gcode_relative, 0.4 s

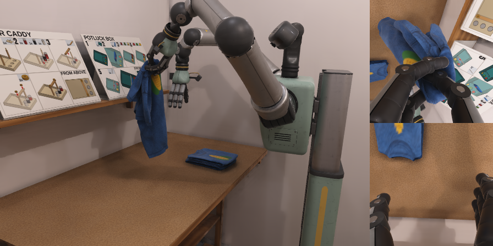R 522 -74 1110, 0 0 -100, 0 100 0, 126, tips 0 -75 145, 23 74 147, 0 74 147, -23 74 147. L 528 222 1279, 56 -26 -79, 83 9 55, 0, tips 0 -6 141, 23 14 138, 0 -17 152, -23 13 140. Base. Camera -13 1366 1363, 33 -92 -22, -94 -34 4

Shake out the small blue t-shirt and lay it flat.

T1 G91 G1 X0.0 Y0.3 Z0.0
T2 G91 G1 X-0.4 Y0.2 Z1.7
